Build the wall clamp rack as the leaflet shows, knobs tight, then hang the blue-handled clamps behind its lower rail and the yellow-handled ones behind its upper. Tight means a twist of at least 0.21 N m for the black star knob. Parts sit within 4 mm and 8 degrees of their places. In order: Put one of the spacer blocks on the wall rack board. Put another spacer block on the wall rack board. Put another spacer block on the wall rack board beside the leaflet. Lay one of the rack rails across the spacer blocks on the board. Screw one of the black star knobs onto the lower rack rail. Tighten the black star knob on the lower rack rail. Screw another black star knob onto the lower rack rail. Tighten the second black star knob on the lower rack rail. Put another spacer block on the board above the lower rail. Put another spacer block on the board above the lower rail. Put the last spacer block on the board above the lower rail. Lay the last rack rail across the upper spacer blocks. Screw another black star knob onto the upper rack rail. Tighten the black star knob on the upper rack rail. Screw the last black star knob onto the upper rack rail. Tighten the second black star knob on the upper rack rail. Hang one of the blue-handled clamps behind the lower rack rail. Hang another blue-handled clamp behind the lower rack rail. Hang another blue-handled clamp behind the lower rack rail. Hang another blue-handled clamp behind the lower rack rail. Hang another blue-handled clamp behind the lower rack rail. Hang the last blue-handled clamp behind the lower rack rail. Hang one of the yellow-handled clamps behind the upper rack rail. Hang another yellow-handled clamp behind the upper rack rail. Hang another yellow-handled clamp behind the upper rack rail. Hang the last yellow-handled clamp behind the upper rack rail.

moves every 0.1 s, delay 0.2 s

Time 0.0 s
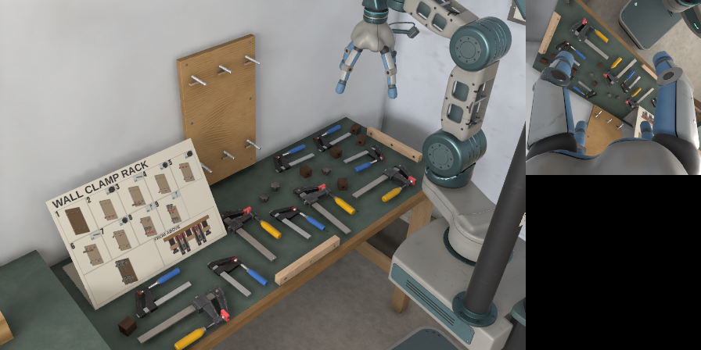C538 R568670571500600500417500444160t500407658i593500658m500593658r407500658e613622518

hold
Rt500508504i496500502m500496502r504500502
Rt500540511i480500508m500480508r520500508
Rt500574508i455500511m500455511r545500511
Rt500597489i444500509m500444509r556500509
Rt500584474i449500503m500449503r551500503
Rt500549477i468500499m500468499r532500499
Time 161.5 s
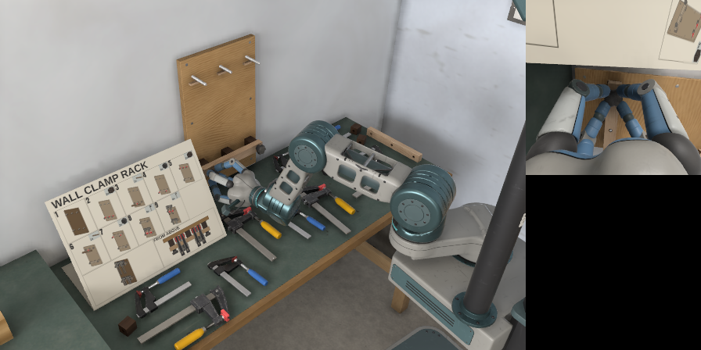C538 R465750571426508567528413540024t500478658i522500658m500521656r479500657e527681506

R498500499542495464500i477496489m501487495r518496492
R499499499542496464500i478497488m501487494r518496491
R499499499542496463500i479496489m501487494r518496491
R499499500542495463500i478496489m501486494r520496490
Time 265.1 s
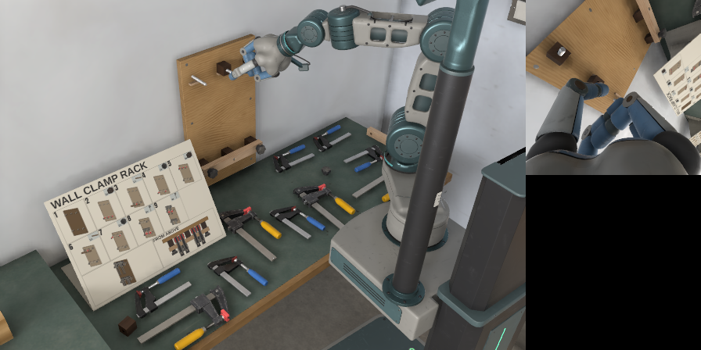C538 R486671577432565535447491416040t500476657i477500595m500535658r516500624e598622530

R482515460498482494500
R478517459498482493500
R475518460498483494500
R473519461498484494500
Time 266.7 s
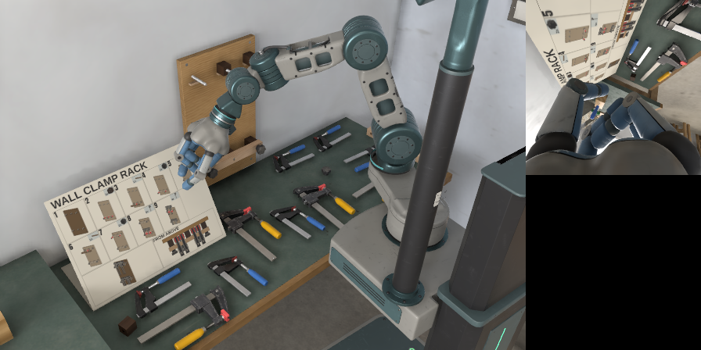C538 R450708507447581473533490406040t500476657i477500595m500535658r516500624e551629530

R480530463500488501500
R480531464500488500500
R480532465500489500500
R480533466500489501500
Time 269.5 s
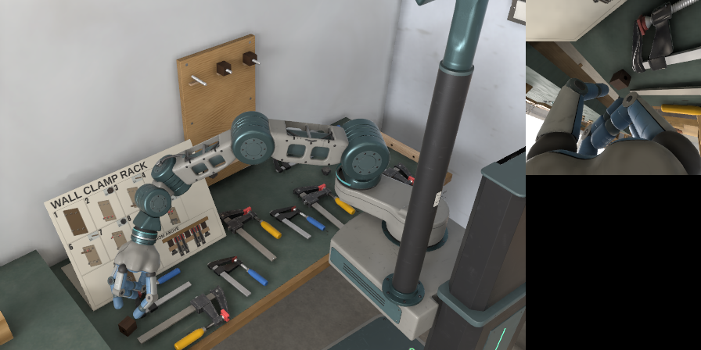C538 R418763460475580445584490447040t500476657i477500595m500535658r516500624e493677511

R496516500500498500500
R498519499
R498519499
R499515499
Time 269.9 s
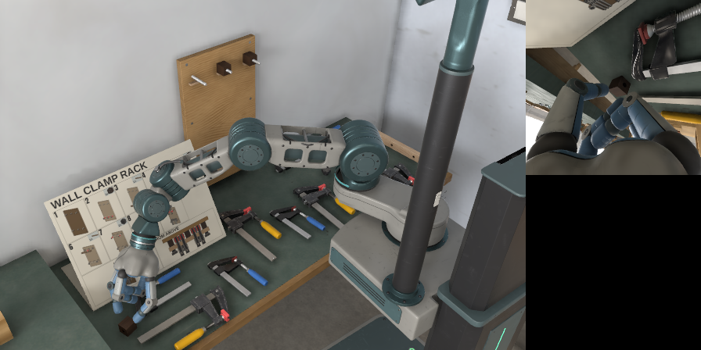C538 R417769460477580445586490449040t500476657i477500595m500535658r516500624e490683510

R500510499
R500505500
hold
hold
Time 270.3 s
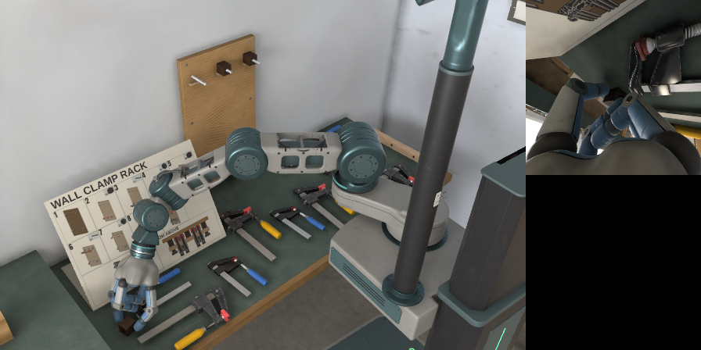C538 R416775459477580445586490449040t500476657i477500595m500535658r516500624e490687509

R500500500
Rt500505500m500497501
hold
Rt500505500m500497501
Rm500497501
Rm500497501
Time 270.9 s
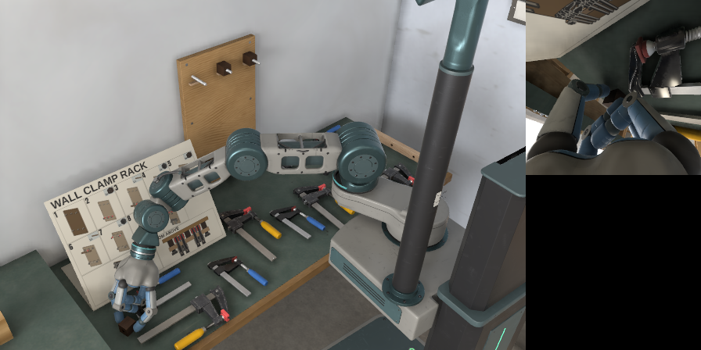C538 R416775459477580445586490449033t500480657i477500595m500533659r516500624e490687509

Rm500497501
Rm500497501
Rm500497501
Rm500497501
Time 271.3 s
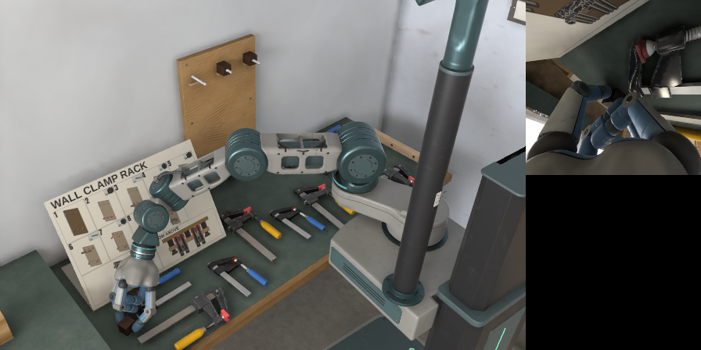C538 R416775459477580445586490449028t500482657i477500595m500529660r516500624e490687509

Rm500497500
Rm500497500
Rm500497500
hold
Rt500501500m500497500
hold
Rt500502500
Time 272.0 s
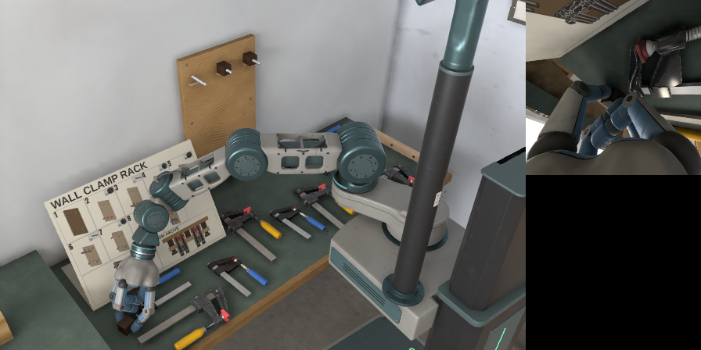C538 R416775459477580445586490449025t500482658i477500595m500526662r516500624e490687509

Rt500503499
hold
R500498500
R501495499
R502488498
R503480498
R506467500500502500500
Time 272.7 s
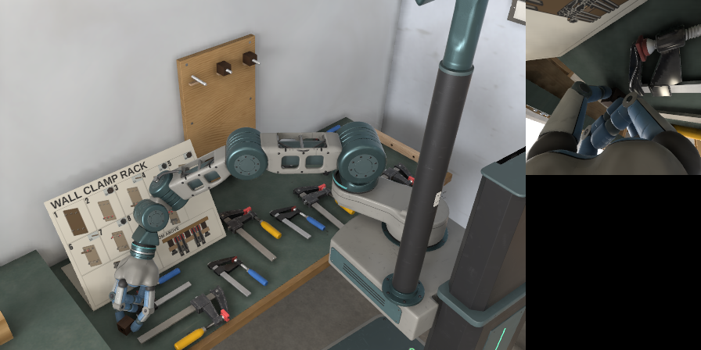C538 R417774459477580445586490449025t500483658i477500595m500527662r516500624e490685509

R508456504500506500500
R513453512500510500500e526457511
R517457520500512499500
R520461526500513499500
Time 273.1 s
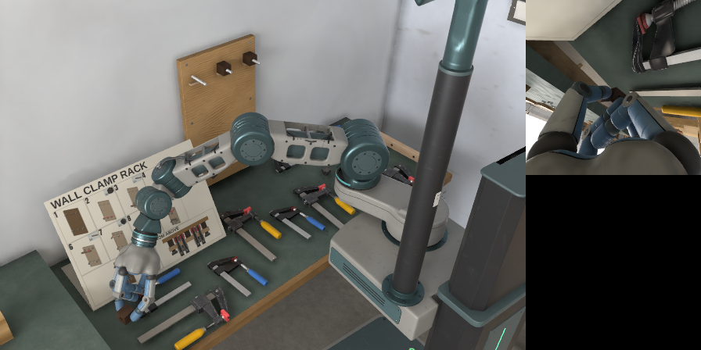C538 R419758460473580446582491444025t500483658i477500595m500527662r516500624e497670512

R521464529500513499500
R521465531500512500500
R521466532500512500500
R521466532501513499500
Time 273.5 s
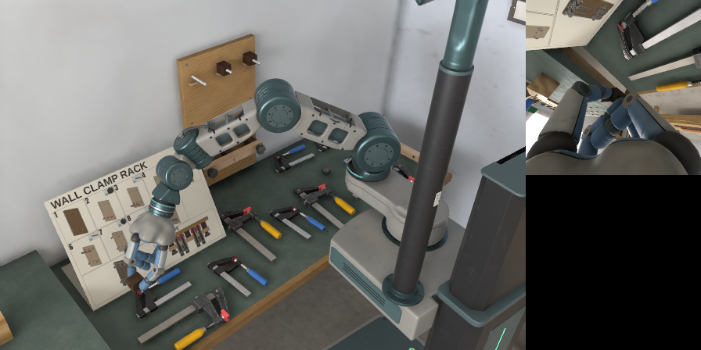C538 R427742471463580453570490429025t500483658i477500595m500527662r516500624e513653519

R520466532501515499500
R519465532500516499500
R519465532500516499500
R518465533500516499500
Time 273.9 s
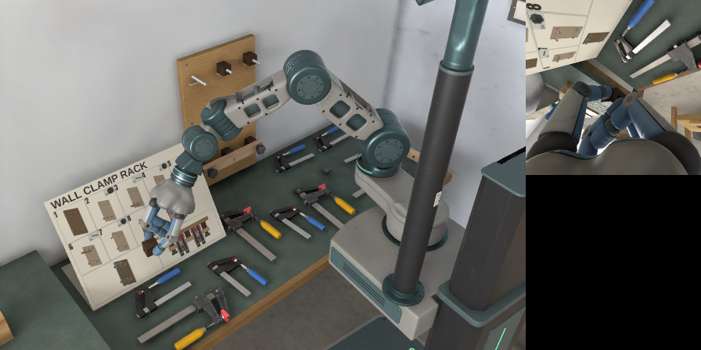C538 R436727485454580462553490416025t500483658i477500595m500527662r516500624e530639524

R518466535500516499500
R517467535500517500500
R517467535501517500500
R517467535501516499500
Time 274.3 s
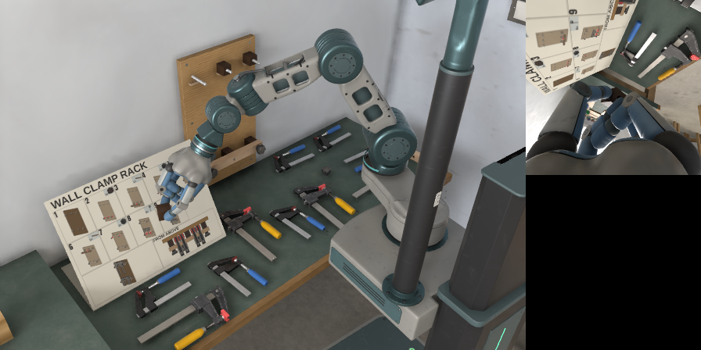C538 R444712500446580473532490406025t500483658i477500595m500527662r516500624e546630527

R517468536500516499500
R516470538500517499500
R516471538500518499500
R516472538500518499500
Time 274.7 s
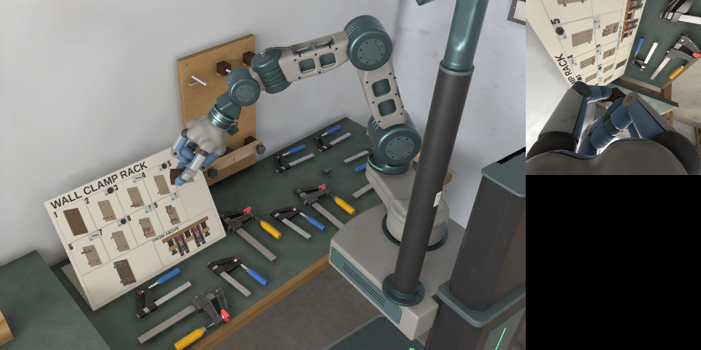C538 R452699515441580487508490401025t500483658i477500595m500527662r516500624e561625529

R516473539501518500500
R515475540501518500500
R515478538500518499500
R514479537500519499500
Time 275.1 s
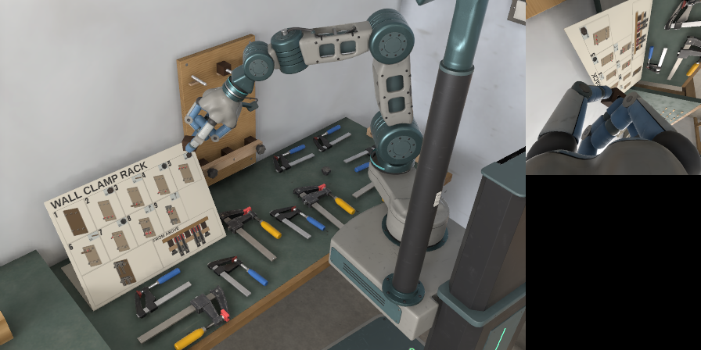C538 R459687532440580503482490402025t500483658i477500595m500527662r516500624e571623531

R514481536500519499500
R513483535501519500500
R512485536501519500500
R508489537500518499500
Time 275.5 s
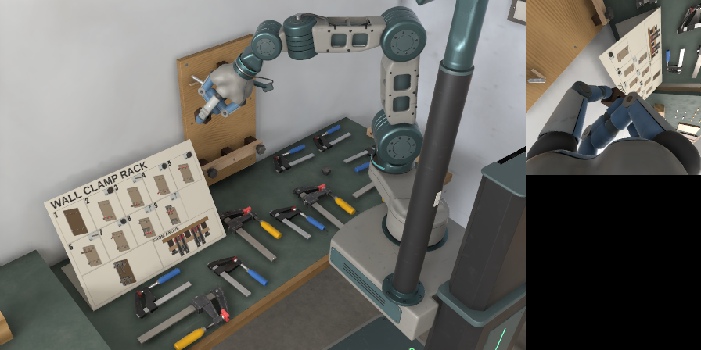C538 R466678548443580518456489411025t500483658i477500595m500527662r516500624e575622531

R504493538500518499500
R498497534501515500500
R494499526501510500500
R496500515501506500500
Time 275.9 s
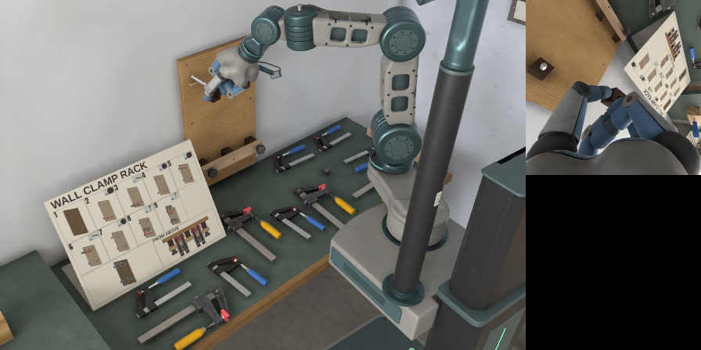C538 R470674566451580533433490427025t500483658i477500595m500527662r516500624e571623531

hold
R500500500
hold
hold
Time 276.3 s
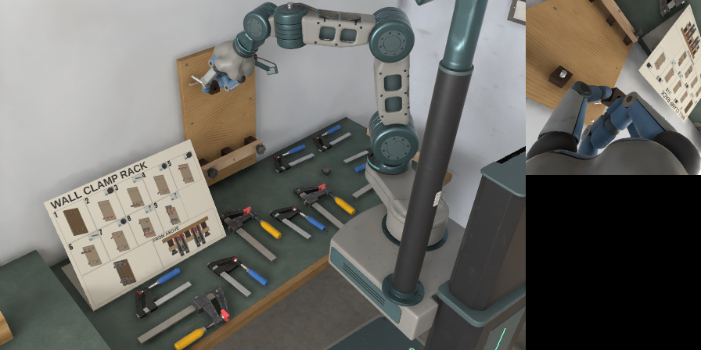C538 R469674570453580537429490430025t500483658i477500595m500527662r516500624e568623531

hold
hold
hold
R500500499
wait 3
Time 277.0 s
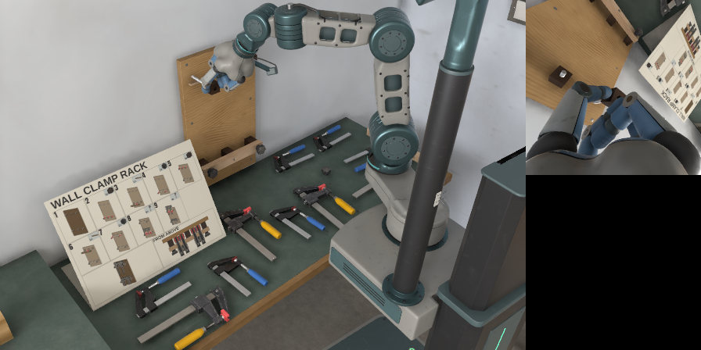C538 R469674569453580537429490430025t500483658i477500595m500527662r516500624e568623531

R500500500500500501500
R499501500502499504500
R499501500502499505500
R500501500501499503500
R499501501
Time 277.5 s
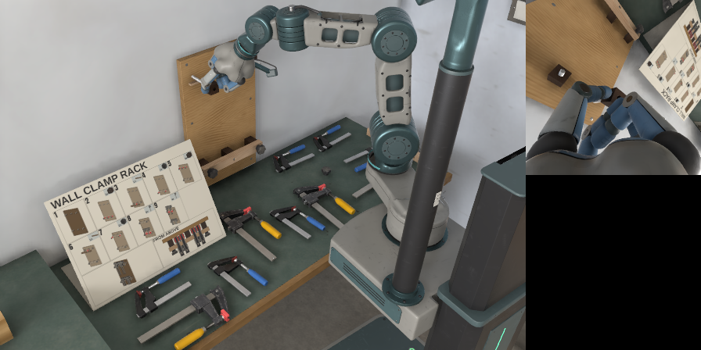C538 R468674569449577538430488429025t500483658i477500595m500527662r516500624e571623531

R497501501
R497500502
R498500503
R498500504
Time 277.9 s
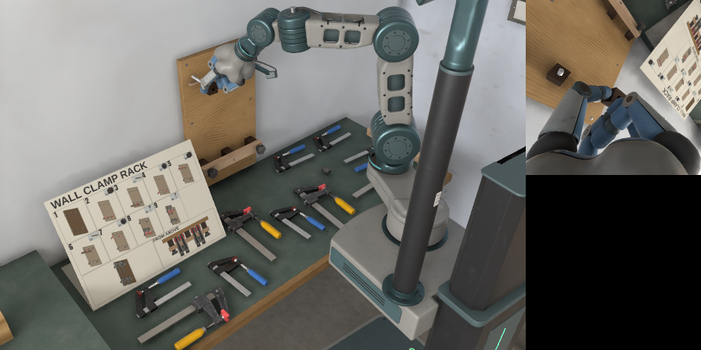C538 R467675570448577538431488429025t500483658i477500595m500527662r516500624e570623531

R498500504
R497500503
R497500503
R497500504
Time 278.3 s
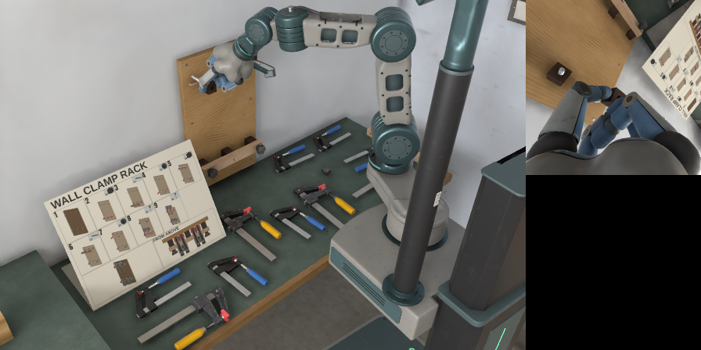C538 R466675571448577538431488429025t500483658i477500595m500527662r516500624e569623532

R496500505
R496500505
R496500504
R497500504500500501500
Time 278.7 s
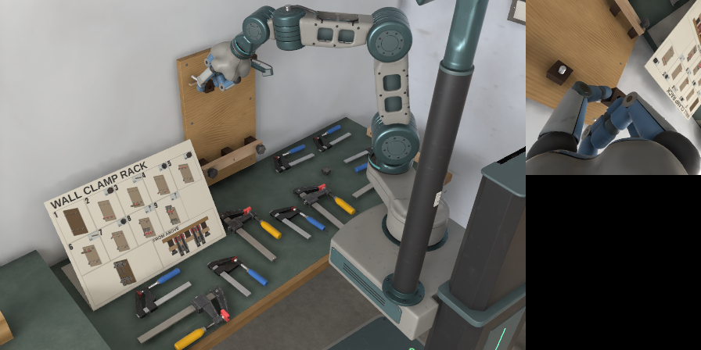C538 R465675573448577538431488429025t500483658i477500595m500527662r516500624e567623532

R497500504501500501500
R497500505502500501500
R496499504502500502500
R496500504502500502500
